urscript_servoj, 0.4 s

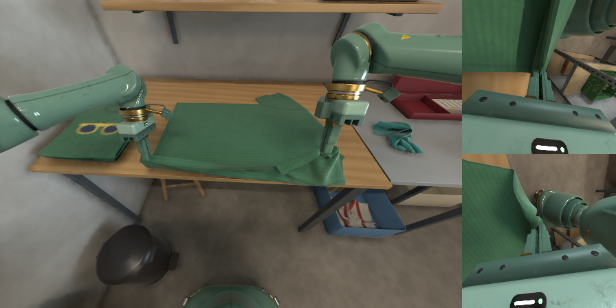R joints 124 44 -111 94 -100 121 -83, 474 -246 157, -41 2 -91, -91 4 41, 4. L joints 100 42 -91 82 147 -129 -5, 521 271 67, -37 1 -93, -93 4 37, 3. Torso joints 208. Base. Head 0 50. Camera 203 0 456, 64 0 -77, 0 -100 0
servoj([2.1692, 0.7696, -1.9350, 1.6432, -1.7401, 2.1201, -1.4454]) # right
rq_move(247) # right
servoj([1.7407, 0.7385, -1.5867, 1.4300, 2.5649, -2.2477, -0.0945]) # left
rq_move(247) # left
set_torso([0.208])
set_base([0.000, 0.000, 0.0000])
set_head([-0.0002, 0.8732])

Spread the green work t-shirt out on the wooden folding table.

servoj([2.1707, 0.6371, -1.9919, 1.3804, -1.7441, 2.1963, -1.6367]) # right
rq_move(246) # right
servoj([1.7556, 0.6661, -1.6173, 1.2908, 2.6344, -2.3116, -0.1156]) # left
rq_move(246) # left
set_base([0.000, 0.000, -0.0001])
